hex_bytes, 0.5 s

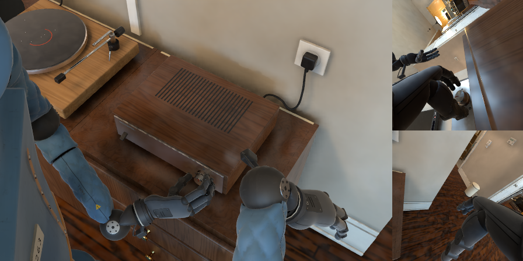R 198 746 348, 0 100 0, 98 0 19, 96, tips 17 -13 122, 29 106 124, 6 107 125, -18 107 121. L 3 906 534, 56 -1 83, -78 34 53, 52, tips 17 -13 124, 27 -81 125, 6 -81 125, -16 -81 121. Camera 965, 0 79 61, 100 0 0

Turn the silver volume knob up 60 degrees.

800800800800800800000800800800800800800800800800800800800800805823800800800A6A8007857FC7EC86E7FE8008637FE81185F800
